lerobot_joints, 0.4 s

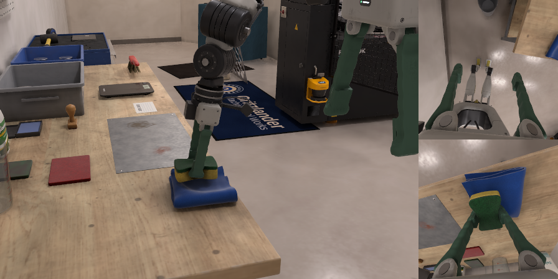R joints -13 129 14 112 -42 7 -37, 536 -498 60, 19 -2 -98, 9 100 0, 43. L joints 169 -2 -104 97 -66 48 -167, 433 -33 315, 0 0 -100, 0 -100 0, 124. Torso joints 441. Camera 744 380 490, -25 -89 -37, -96 27 -1
{"right_j1.pos": -12.6, "right_j2.pos": 129.4, "right_j3.pos": 14.3, "right_j4.pos": 111.6, "right_j5.pos": -42.0, "right_j6.pos": 6.5, "right_j7.pos": -36.9, "right_grip.pos": 35, "left_j1.pos": 168.7, "left_j2.pos": -1.7, "left_j3.pos": -103.7, "left_j4.pos": 97.4, "left_j5.pos": -66.4, "left_j6.pos": 47.6, "left_j7.pos": -166.9, "left_grip.pos": 100, "t1.pos": 441.1}

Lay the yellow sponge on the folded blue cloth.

{"right_j1.pos": -15.8, "right_j2.pos": 129.5, "right_j3.pos": 14.7, "right_j4.pos": 110.4, "right_j5.pos": -40.2, "right_j6.pos": 5.0, "right_j7.pos": -37.2, "right_grip.pos": 33, "left_j1.pos": 168.7, "left_j2.pos": -1.7, "left_j3.pos": -103.7, "left_j4.pos": 97.3, "left_j5.pos": -66.3, "left_j6.pos": 47.7, "left_j7.pos": -166.9, "left_grip.pos": 100, "t1.pos": 441.2}
